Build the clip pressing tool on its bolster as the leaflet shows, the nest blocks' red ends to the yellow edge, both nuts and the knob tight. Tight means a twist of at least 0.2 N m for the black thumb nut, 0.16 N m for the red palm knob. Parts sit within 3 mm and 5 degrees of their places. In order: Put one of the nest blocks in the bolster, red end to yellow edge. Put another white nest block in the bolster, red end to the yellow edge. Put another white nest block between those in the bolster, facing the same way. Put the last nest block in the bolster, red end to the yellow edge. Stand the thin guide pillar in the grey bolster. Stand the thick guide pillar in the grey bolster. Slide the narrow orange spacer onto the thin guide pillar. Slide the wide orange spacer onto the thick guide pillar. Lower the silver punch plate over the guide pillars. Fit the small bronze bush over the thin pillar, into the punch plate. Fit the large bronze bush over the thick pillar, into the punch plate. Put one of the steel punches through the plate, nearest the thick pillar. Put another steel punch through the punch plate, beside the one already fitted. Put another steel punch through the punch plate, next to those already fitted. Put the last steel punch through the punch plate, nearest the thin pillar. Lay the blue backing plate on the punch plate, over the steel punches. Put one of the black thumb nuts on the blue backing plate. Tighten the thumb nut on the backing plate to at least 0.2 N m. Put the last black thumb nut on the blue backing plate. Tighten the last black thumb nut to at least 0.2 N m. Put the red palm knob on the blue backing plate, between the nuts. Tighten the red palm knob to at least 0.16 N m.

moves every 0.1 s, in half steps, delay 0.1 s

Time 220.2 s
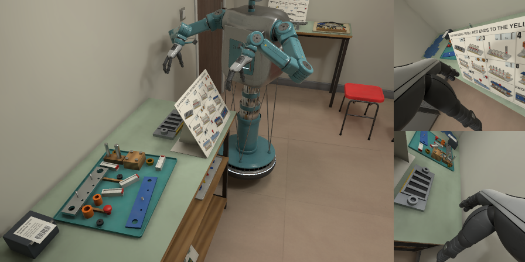C534 R463663661500600500428500431096t515488623i521606624m504606625e462640745 L543653583500600500572500570096t515512623i521394624m504394625e622643594

hold
E510506
E535519
E567536
E593550
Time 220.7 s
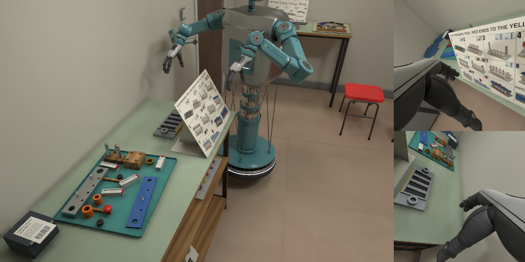C534 R463663661500600500428500431096t515488623i521606624m504606625e462640745 L543653583500600500572500570096t515512623i521394624m504394625e622643594

E603556
E592550
E564535
hold
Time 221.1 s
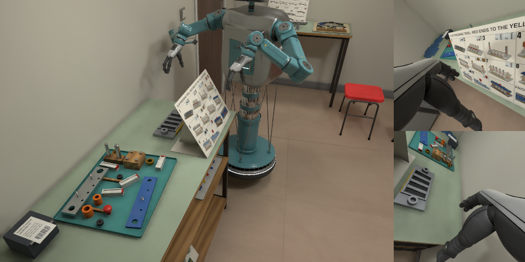C534 R463663661500600500428500431096t515488623i521606624m504606625e462640745 L543653583500600500572500570096t515512623i521394624m504394625e622643594

hold
hold
hold
hold
hold
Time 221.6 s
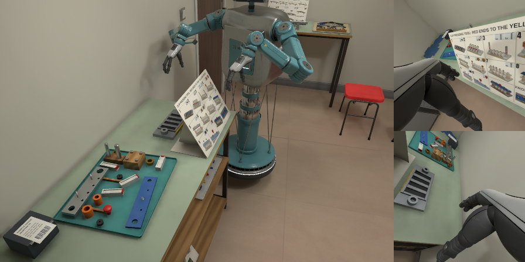C534 R463663661500600500428500431096t515488623i521606624m504606625e462640745 L543653583500600500572500570096t515512623i521394624m504394625e622643594

hold
R500494500 L500494500
R500480500e510500494 L501480502e498488505
R500462500e519492493 L501462502e496472510
R503450501e519478493 L503450501e496460510
R503444501e516472491 L502444499e492458507
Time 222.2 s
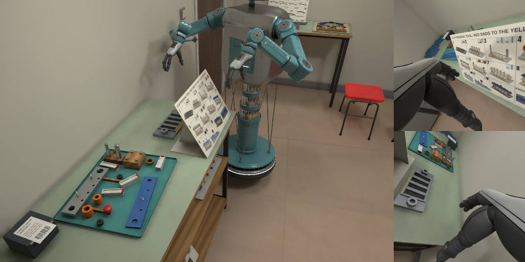C534 R463658661500600500428500431096t515488623i521606624m504606625e464639744 L543648584500600500572500569096t515512623i521394624m504394625e621640595

R500450500e514472492 L499450498e494460507
R497458499e514472497 L497458499e499462507
R500460500e514472497 L500460500e499464509
R500458500e514470497 L500458500e497462508
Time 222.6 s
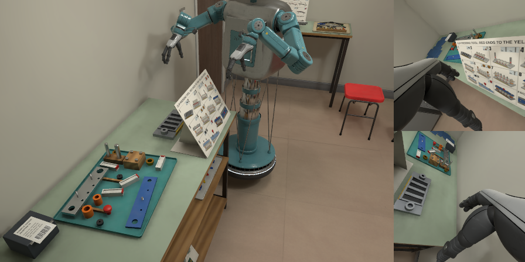C534 R463648661500600500428500430096t515488623i521606624m504606625e467633742 L543637583500600500572500570096t515512623i521394624m504394625e620631596

R500462500e516474496 L500460500e499464509
R500472500e518480497 L500472500e502468510
R500486500e516494496 L500488500e501484508
Re507504497 Le498498505
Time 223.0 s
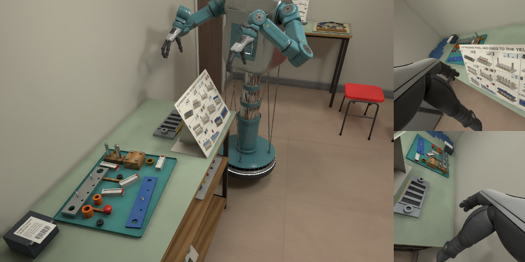C534 R463640661500600500428500430096t515488623i521606624m504606625e471627741 L543629584500600500572500570096t515512623i521394624m504394625e620624598

R499502498
L497498499
hold
hold
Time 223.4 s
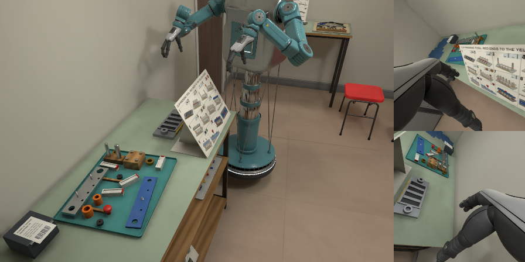C534 R463639661500600500428500431096t515488623i521606624m504606625e472628741 L543629583500600500572500570096t515512623i521394624m504394625e619623599

B499505497
B497516490
B495529481
B493541474
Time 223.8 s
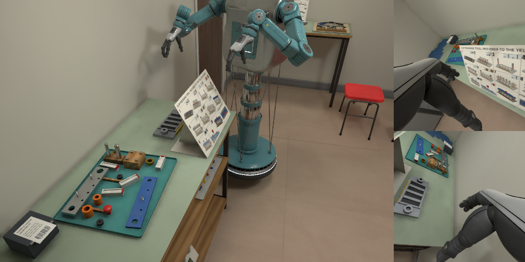C534 R465640662500600500427500432096t515488623i521606624m504606625e478628741 L543629582501600500573500568096t515512623i521394624m504394625e621623594

B491551469
B490557465
B490559463
B491559463
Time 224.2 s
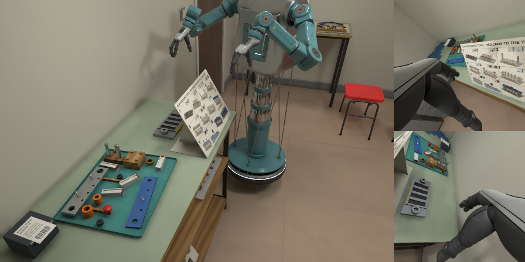C534 R477639660500600500421500439096t515488623i521606624m504606625e495628738 L548629574500600500579500561096t515512623i521394624m504394625e626623581

B491556465
B492549469
B493540475
B495529481
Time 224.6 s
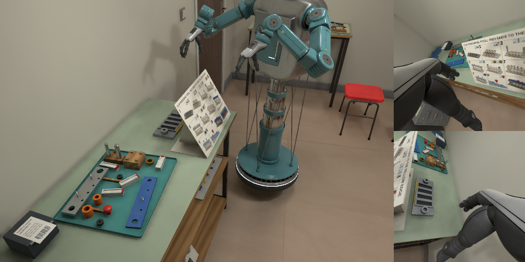C534 R492639656500600500415500448096t515488623i521606624m504606625e517628732 L553629563500600500585500553096t515512623i521394624m504394625e631623562

B497517489
B500507495
B503509494
B507520486
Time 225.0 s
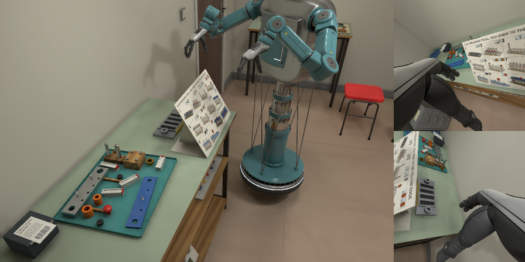C534 R497639654500600500413500451096t515488623i521606624m504606625e525628730 L554629559500600500587500549096t515512623i521394624m504394625e632623555

B511534477
B514545471
B517552466
B519556462
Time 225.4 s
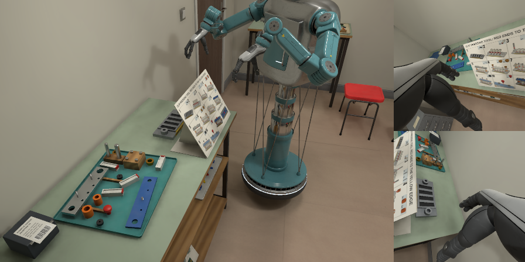C534 R498639649500600500410500457096t515488623i521606624m504606625e531628722 L549629551500600500590500543096t515512623i521394624m504394625e626623541

B519558461
B518556463
B517551466
B515543471
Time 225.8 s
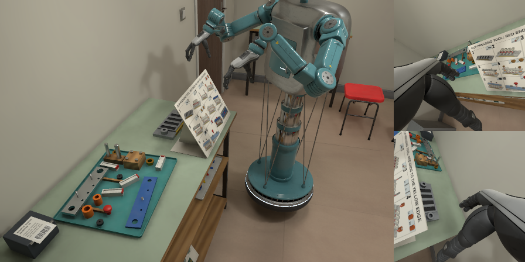C534 R500639639500600500405500468096t515488623i521606624m504606625e541628707 L539629534500600500595500533096t515512623i521394624m504394625e615623516

B511533477
B507522484
B503510493
B503506496
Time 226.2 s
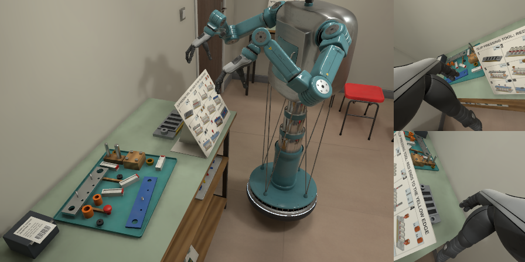C534 R500639632500600500403500475096t515488623i521606624m504606625e547628698 L531629525500600500597500525096t515512623i521394624m504394625e605623501

B507513490
B513526481
B519538474
B524546468
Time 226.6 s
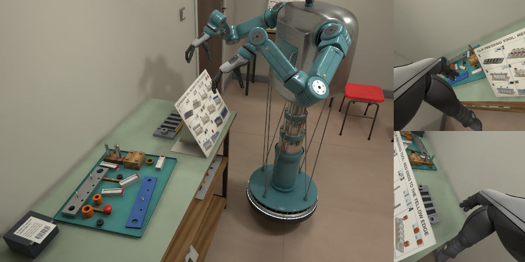C534 R499639631500600499402500478096t515488623i521606624m504606625e548628694 L527628523500600499598500522096t515512623i521394624m504394625e600623495

B527551464
B528554462
B528553462
B526550464
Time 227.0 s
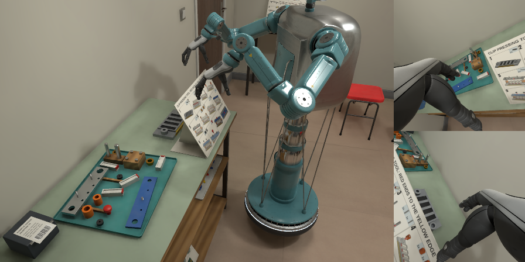C534 R494639621500600500401500489096t515488623i521606624m504606625e550628679 L510629511500600500599500512096t515512623i521394624m504394625e580623476

B523544468
B519536474
B514527481
B508515489
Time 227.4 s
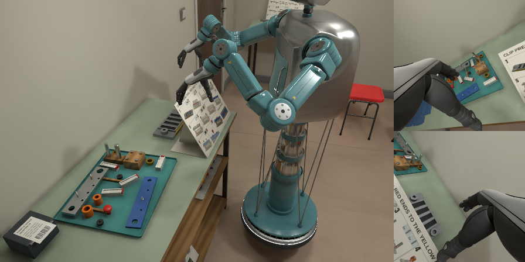C534 R489639612500600500400500499096t515488623i521606624m504606625e551628665 L494629501500600500600500502096t515512623i521394624m504394625e561623460

B503506495
B503509494
B507520487
B512533479
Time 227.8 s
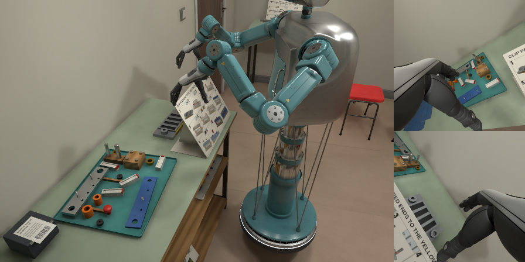C534 R488639612500600500400500501096t515488623i521606624m504606625e551628661 L490628500500600500600500499096t515512623i521394624m504394625e555623456

B517543472
L498502495 B520551467
B522555464
B522556463
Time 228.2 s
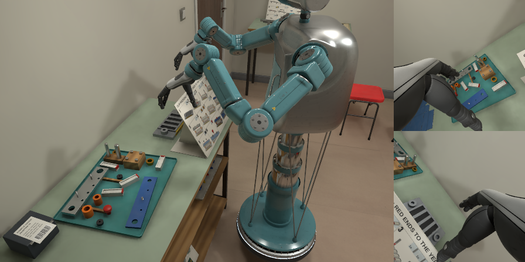C534 R485639603500600500400500509096t515488623i521606624m504606625e551628649 L478629492500600500600500491096t515512623i521394624m504394625e539623444

B522555463
B521552466
B518545470
B514536476
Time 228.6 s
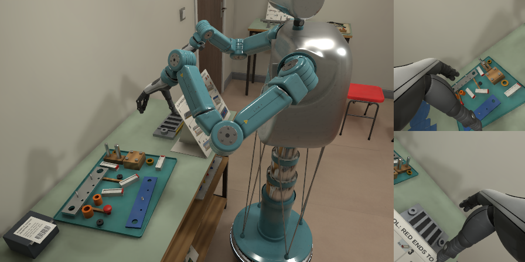C534 R479639593500600500402500521096t515488623i521606624m504606625e551628631 L460629484500600500598500479096t515512623i521394624m504394625e515623429

B510526482
B505514490
B502506496
B501510494
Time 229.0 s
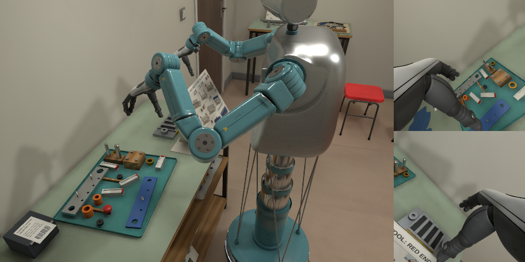C534 R476639589500600500404500526096t515488623i521606624m504606625e549628622 L450629480500600500596500474096t515512623i521394624m504394625e502623423

B503523485
B505537477
B507548471
B509555466
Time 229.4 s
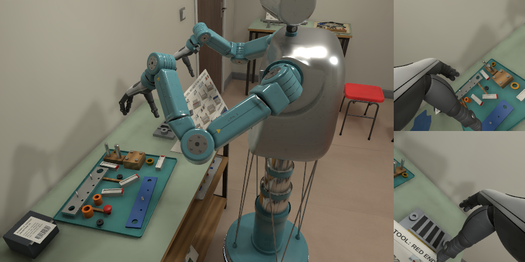C534 R476639584500600500405500531096t515488623i521606624m504606625e551628611 L444629477500600500595500469096t515512623i521394624m504394625e491623415

B510559462
B510560462
B510558463
B509553466
